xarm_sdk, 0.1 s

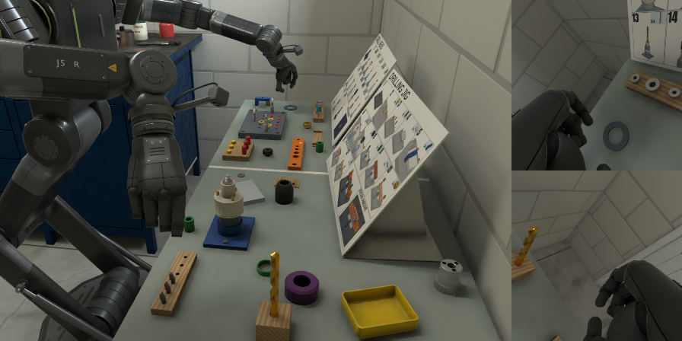R 401 -483 971, -2 -2 -100, 37 -93 1, 5, tips 17 32 106, 18 61 108, 6 44 74, -10 40 66, -21 39 60. L 503 535 874, -1 -1 -100, -44 -90 1, 33, tips 16 -14 108, 15 -80 110, 6 -43 75, -10 -40 66, -21 -39 60. Base. Camera 589 -980 1334, -12 88 -46, 99 13 -1
right.set_servo_cartesian([401.4, -482.9, 970.9, 179.3, 1.4, 22.0])
right.set_gripper_position(45)
right.move_thumb(17.4, 32.4, 106.1)
right.move_index(18.3, 61.4, 108.0)
right.move_middle(6.4, 43.6, 73.9)
right.move_ring(-10.0, 40.1, 66.2)
right.move_little(-20.9, 39.3, 59.8)
left.set_servo_cartesian([502.8, 534.8, 874.1, 179.2, 0.0, -26.3])
left.set_gripper_position(291)
left.move_thumb(15.5, -13.6, 108.2)
left.move_index(15.4, -79.8, 109.5)
left.move_middle(6.3, -43.1, 74.5)
left.move_ring(-10.3, -40.5, 65.9)
left.move_little(-21.4, -39.0, 59.9)
base.move(0.0, 0.0, 0.0)

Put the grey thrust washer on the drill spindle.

right.set_servo_cartesian([400.8, -524.5, 972.9, 180.0, 0.1, 24.4])
right.set_gripper_position(46)
right.move_thumb(17.2, 32.4, 106.1)
right.move_index(17.9, 61.7, 107.9)
right.move_middle(6.4, 43.8, 73.3)
right.move_ring(-10.1, 40.9, 65.4)
right.move_little(-20.6, 39.3, 60.0)
left.set_servo_cartesian([511.3, 561.0, 846.5, 179.9, -0.2, -19.0])
left.set_gripper_position(290)
left.move_thumb(15.0, -13.9, 108.4)
left.move_index(15.5, -79.7, 110.0)
left.move_middle(6.3, -43.1, 74.4)
left.move_ring(-10.4, -40.5, 65.9)
left.move_little(-20.6, -39.1, 59.8)
